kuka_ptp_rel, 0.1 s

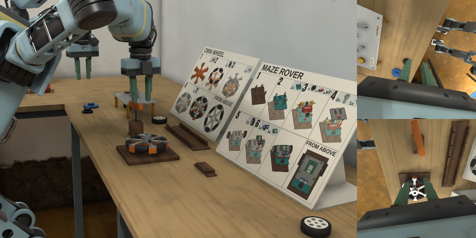R joints 2 124 35 123 115 -75 -43, 419 -314 150, 0 -1 -100, 100 1 0, 36. L joints 140 29 -88 123 -71 91 3, 374 79 162, 0 0 -100, -100 3 0, 26. Torso joints 331. Base. Camera -154 -1483 430, 50 83 -26, 86 -51 2

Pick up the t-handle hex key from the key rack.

R: PTP_REL {A1 -1.92, A2 3.64, A3 1.96, A4 -0.87, A5 1.42, A6 1.69, A7 1.51}
R: GRIP(40.2)
